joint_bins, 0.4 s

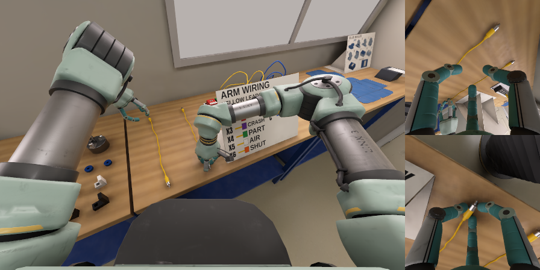R joints 97 16 -107 111 -115 87 136, 415 -19 15, 0 0 -100, -39 92 0, 22, tips 0 -19 147, 17 10 147, -17 10 147. L joints 113 -8 128 72 49 94 -71, 621 290 116, 18 -37 -91, 96 26 9, 45, tips 0 31 146, 27 -15 147, -26 -16 147. Torso joints 321. Base. Head 0 46. Camera 107 1 507, 69 0 -72, 0 -100 0

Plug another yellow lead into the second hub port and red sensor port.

128 128 128 128 128 128 128 0 128 137 123 117 121 121 139 121 121 128 128 128 128 128 128 128 80 128 128 128 128 128 128 128 128 128 128 128 128 128 128 128
